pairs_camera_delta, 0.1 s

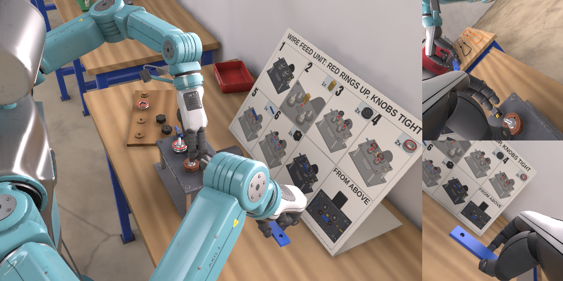R 115 157 714, -4 73 69, 90 -27 33, 6, tips 15 33 124, 16 62 125, 7 45 63. L -44 17 911, -2 76 65, -35 -61 71, 42, tips 15 -19 124, 24 -75 125, 6 -75 126. Base. Camera 773, 2 -76 -65

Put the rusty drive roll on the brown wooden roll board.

R: position x=+0 y=+0 z=+0 rotation rx=-0.1 ry=+0.1 rz=+0.0 grip=-6 thumb thumb_x=+2 thumb_y=+18 thumb_z=-6 index index_x=+3 index_y=-17 index_z=-6 middle middle_x=+0 middle_y=+0 middle_z=+0 | L: position x=+0 y=+1 z=+1 grip=-1 thumb thumb_x=+0 thumb_y=+0 thumb_z=+0 index index_x=+0 index_y=+1 index_z=+0 middle middle_x=+0 middle_y=+0 middle_z=+0 | base forward=+0 left=+0 turn_left=+0.0
